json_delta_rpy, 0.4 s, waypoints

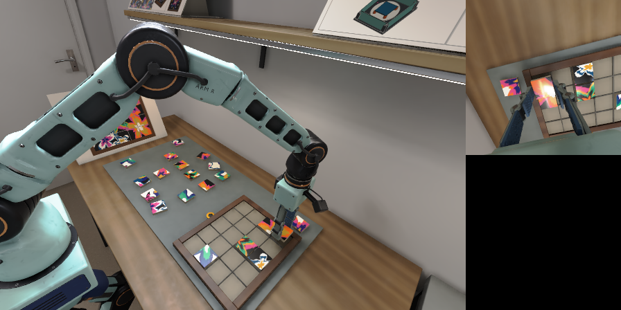R 547 -274 67, 0 0 -100, -100 -4 0, 48. Base. Camera 127 -456 598, 59 58 -56, 73 -69 6

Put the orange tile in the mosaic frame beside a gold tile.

{"arm": {"position": {"x": 1.4, "y": -3.2, "z": -5.3}, "rotation": {"roll": -0.3, "pitch": -0.1, "yaw": -1.4}, "grip": 0.29}}
